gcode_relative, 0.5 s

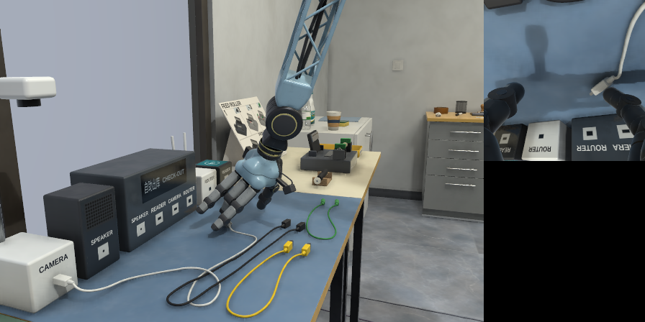R 707 -337 38, 35 -31 -88, 65 76 -1, 102, tips 0 -64 176, 30 122 159, 0 61 178, -30 123 158. Camera 603 678 382, 11 -97 -21, -99 -11 -1

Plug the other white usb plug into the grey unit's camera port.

G91 G1 X5.5 Y2.2 Z9.6 A0.0 B0.0 C0.0 S75.2
M100 (thumb) 0.0 12.7 0.5
M100 (middle) 0.0 -15.7 -2.5
